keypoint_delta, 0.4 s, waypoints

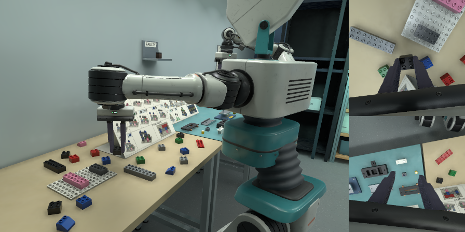R 274 145 1272, 0 100 0, -76 0 -65, 57. L -206 359 837, 1 100 1, -100 1 -3, 30. Base. Camera 438, 1 25 97, 100 -4 0

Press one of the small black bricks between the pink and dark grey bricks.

R500501500501499499500499500 L428511416530499509465500488 B500500500
